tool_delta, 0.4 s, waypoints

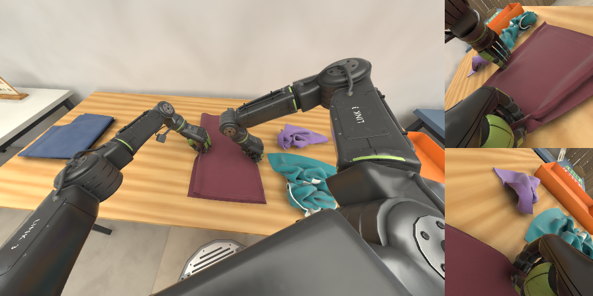R 117 516 391, -4 100 -1, 99 4 9, 0, tips 17 45 119, 21 59 123, 4 62 123, -13 61 122, -28 63 109. L -96 514 414, 7 100 1, -99 7 10, 2, tips 17 -43 120, 21 -59 124, 4 -60 123, -13 -61 122, -28 -63 109. Base. Head -22 50. Camera 529, 0 77 64, 100 0 0

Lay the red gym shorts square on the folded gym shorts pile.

R499494501500500500499t501517493i499486496m500493498r500497500l500497500 L500496503501500500498t502480490i500515495m500507498r500504500l500504500 B500500500
